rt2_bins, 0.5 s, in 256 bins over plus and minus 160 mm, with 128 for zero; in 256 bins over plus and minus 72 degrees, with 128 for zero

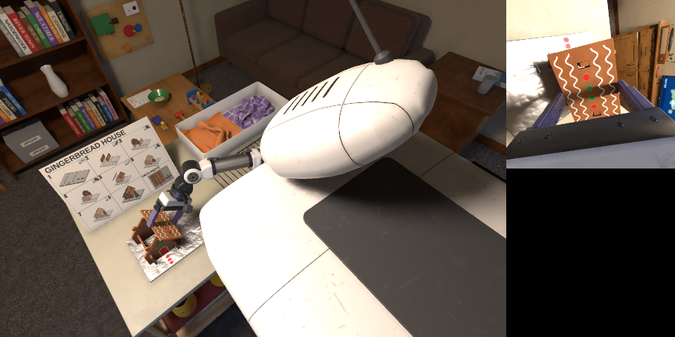R 610 248 917, -4 71 -71, -6 70 71, 96. Base. Camera -4 247 1816, 53 -34 -77, -58 -81 -4

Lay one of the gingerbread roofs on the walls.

0 127 133 123 128 128 128 39 128 128 128
